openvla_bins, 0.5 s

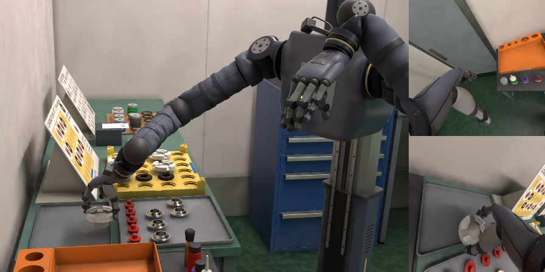R -288 212 1490, -4 96 28, -90 -16 41, 78, tips 15 1 125, 24 94 126, 6 94 125, -10 42 57, -21 41 52. L 199 -33 1033, -3 96 28, 76 -16 63, 96, tips 15 12 123, 21 -106 124, 4 -106 125, -13 -107 122, -28 -104 102. Base. Camera 1524, 3 -96 -28

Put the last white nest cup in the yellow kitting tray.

155 95 216 130 91 116 168 128 128 128 128 128 128 128 128 128 128 129 127 128 129 127 128 128 128 128 128 128 255 128 128 128 128 128 128 128 128 128 128 128 128 128 128 128 128 128 128
